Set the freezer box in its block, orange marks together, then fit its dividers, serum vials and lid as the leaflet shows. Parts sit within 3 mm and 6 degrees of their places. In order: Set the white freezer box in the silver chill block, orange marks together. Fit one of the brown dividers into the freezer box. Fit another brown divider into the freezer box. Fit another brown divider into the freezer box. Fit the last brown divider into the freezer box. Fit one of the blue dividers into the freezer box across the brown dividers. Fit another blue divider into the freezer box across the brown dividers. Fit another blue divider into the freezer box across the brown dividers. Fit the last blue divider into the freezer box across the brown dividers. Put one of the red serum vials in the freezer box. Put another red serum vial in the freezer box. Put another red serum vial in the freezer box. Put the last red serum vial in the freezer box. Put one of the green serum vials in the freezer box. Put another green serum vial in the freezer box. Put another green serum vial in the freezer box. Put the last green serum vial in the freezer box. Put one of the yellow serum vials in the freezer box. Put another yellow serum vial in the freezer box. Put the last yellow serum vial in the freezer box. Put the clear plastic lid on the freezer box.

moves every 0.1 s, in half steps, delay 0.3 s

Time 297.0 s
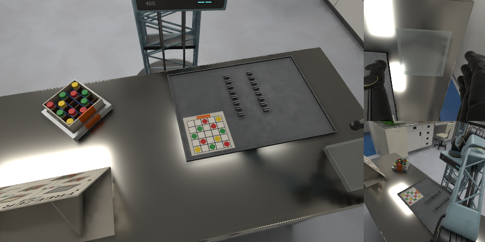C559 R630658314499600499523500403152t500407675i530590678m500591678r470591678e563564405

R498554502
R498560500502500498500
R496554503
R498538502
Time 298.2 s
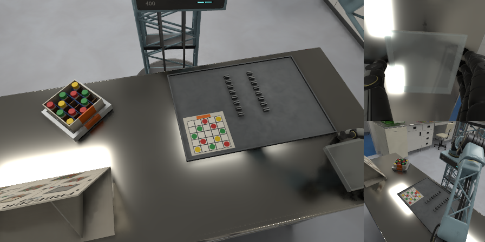C559 R630675315500600500523500403152t500409676i530589678m500589678r470589678e564570404

Rt500505502i500498501m500498501r500498501
Rt500515504i500495502m500495502r500493502
Rt500527505i500488503m500488503r500486503
R500496500t500529504i500486503m500486503r500485503
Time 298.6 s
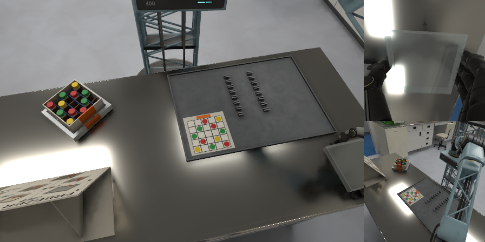C559 R629676315500600500523500403137t500418675i530579678m500579678r470580678e564570404

R498474498t500530503i500483503m500483503r500483503
R498444498
R496408501r500482502
R486390504
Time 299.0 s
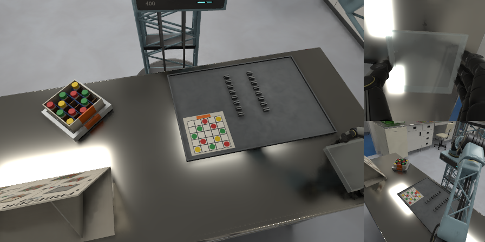C559 R629675315500600500523500403135t500421677i530579679m500579679r470579679e564570404

R459410512500496500500e487420532
R428444519500492500500e480408540
R406470523500492500500
R391484525500492500500
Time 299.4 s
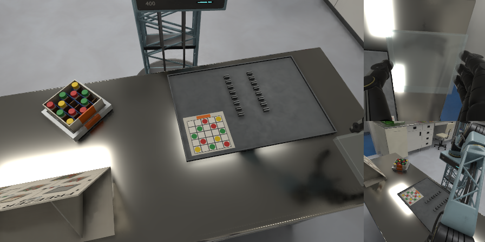C559 R627656315501600500523500403134t500421677i530579679m500579679r470579678e561561406

R381494531500490500500
R375500532500488502500
R371502530500488502500
R371500528500490500500
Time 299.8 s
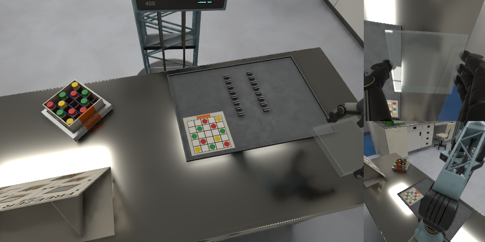C559 R607650320502600499529499404134t500421677i530579679m500579679r470579678e554540413

R371496528500490500500
R369494530502488500500e438446520
R365496531502488502500e436450518
R363500531502488502500e431454515
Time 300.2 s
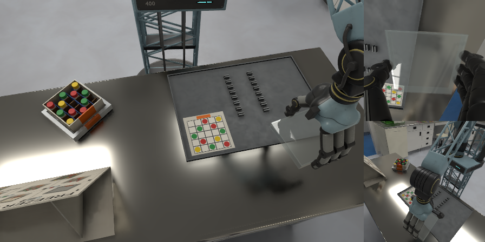C559 R579651326502600498537498407134t500421677i530579679m500579679r470579678e540523418

R363502529500490500500e431460513
R365504529500490500500e433464512
R369502530502488500500e435468512
R371498530502488500500
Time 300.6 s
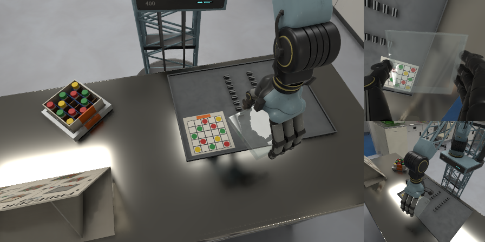C559 R550651333503600499546498411134t500421677i530579679m500579679r470579678e525512422

R371496528500490500500
R371494528500490500500
R369496528502488502500
R367498529502488502500
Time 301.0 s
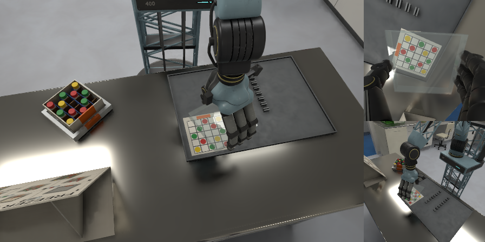C559 R522651339504600499553497415134t500421677i530579679m500579679r470579678e511505424

R367500527500490500500
R366502525500490500500
R366502525500490500500
R369498527500488500500e448494506
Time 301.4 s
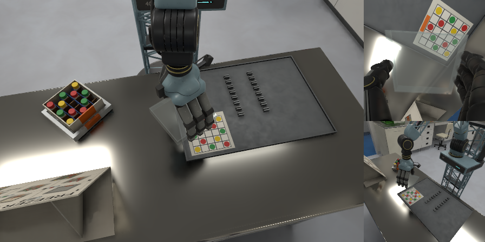C559 R494650345504600499561497420134t500421677i530579679m500579679r470579678e496500427

R369494530502488500500
R370498526502490500500t500528502r500481503
R370502524500490500500
R372502524500490500500
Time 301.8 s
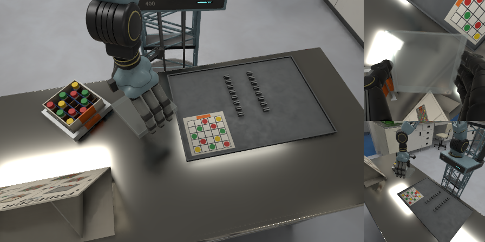C559 R465650350505600499567496426134t500421677i530579679m500579679r470579678e483498429

R374500526500488500500
R377500527500488500500
R383500528500490500500
R400502524500492500500e460512492
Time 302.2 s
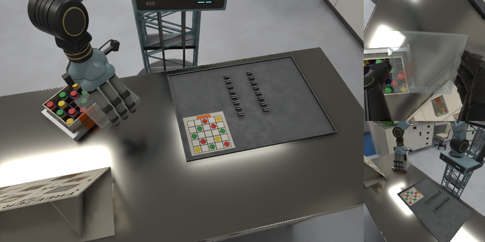C559 R438650355507600500573495432134t500421677i530579679m500579679r470578678e470498429

R424508518500494502500e470512488
R447512510500496502500e476512490
R467512509
R481512507
